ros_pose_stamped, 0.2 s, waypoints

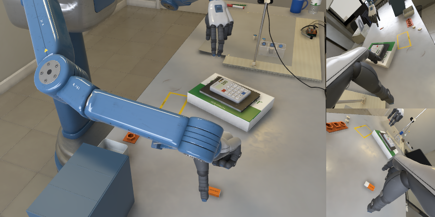R 807 -543 845, 15 0 -99, 0 100 0, 101, tips 21 -16 175, 22 149 176, 8 65 116, -15 57 108, -31 56 113. L 629 160 903, 0 0 -100, -47 88 0, 136, tips 21 16 175, 34 -149 177, 9 -149 178, -14 -57 93, -31 -56 84. Camera 883 -1107 1529, -29 73 -62, 93 36 -1
right_pose: {position: {x: 0.8067, y: -0.5432, z: 0.8447}, orientation: {x: 0.000, y: 0.997, z: 0.000, w: 0.076}}
right_gripper: {position: 0.1012}
right_thumb: {thumb_x: 0.0214, thumb_y: -0.0157, thumb_z: 0.1750}
right_index: {index_x: 0.0223, index_y: 0.1486, index_z: 0.1758}
right_middle: {middle_x: 0.0085, middle_y: 0.0649, middle_z: 0.1158}
right_ring: {ring_x: -0.0146, ring_y: 0.0571, ring_z: 0.1083}
right_little: {little_x: -0.0308, little_y: 0.0563, little_z: 0.1135}
left_pose: {position: {x: 0.6288, y: 0.1598, z: 0.9027}, orientation: {x: 0.242, y: -0.970, z: 0.001, w: 0.001}}
left_gripper: {position: 0.1363}
left_thumb: {thumb_x: 0.0211, thumb_y: 0.0161, thumb_z: 0.1750}
left_index: {index_x: 0.0341, index_y: -0.1487, index_z: 0.1770}
left_middle: {middle_x: 0.0090, middle_y: -0.1487, middle_z: 0.1780}
left_ring: {ring_x: -0.0137, ring_y: -0.0570, ring_z: 0.0934}
left_little: {little_x: -0.0306, little_y: -0.0557, little_z: 0.0843}

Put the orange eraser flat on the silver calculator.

right_pose: {position: {x: 0.8067, y: -0.5430, z: 0.8445}, orientation: {x: 0.000, y: 0.997, z: 0.000, w: 0.076}}
right_gripper: {position: 0.0990}
right_thumb: {thumb_x: 0.0214, thumb_y: -0.0157, thumb_z: 0.1760}
right_index: {index_x: 0.0221, index_y: 0.1483, index_z: 0.1759}
right_middle: {middle_x: 0.0084, middle_y: 0.0618, middle_z: 0.1065}
right_ring: {ring_x: -0.0142, ring_y: 0.0575, ring_z: 0.0950}
right_little: {little_x: -0.0298, little_y: 0.0543, little_z: 0.0895}
left_pose: {position: {x: 0.6289, y: 0.1597, z: 0.9027}, orientation: {x: 0.242, y: -0.970, z: 0.001, w: 0.001}}
left_thumb: {thumb_x: 0.0212, thumb_y: 0.0162, thumb_z: 0.1754}
left_index: {index_x: 0.0340, index_y: -0.1490, index_z: 0.1769}
left_middle: {middle_x: 0.0090, middle_y: -0.1491, middle_z: 0.1780}
left_little: {little_x: -0.0304, little_y: -0.0557, little_z: 0.0843}
